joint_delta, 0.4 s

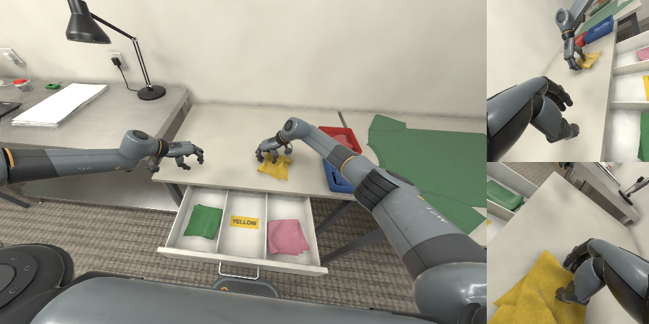R joints 58 27 -56 41 -87 59 117, 649 -53 824, -3 -11 -99, 28 95 -11, 43, tips 17 17 124, 26 77 125, 6 77 124, -13 40 67. L joints 61 91 -97 105 -18 17 92, 530 254 902, 11 -14 -98, -64 75 -17, 36, tips 16 -20 124, 26 -73 125, 6 -73 124, -13 -40 66. Torso joints 673. Base. Head 6 50. Camera 127 8 1424, 64 7 -77, 10 -99 0

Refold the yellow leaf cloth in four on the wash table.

R498495500490501497492499t500500500i500500500m500500500r500500500 L500500500500500500500499t500500500i500501500m500501500r500500500 B500500500
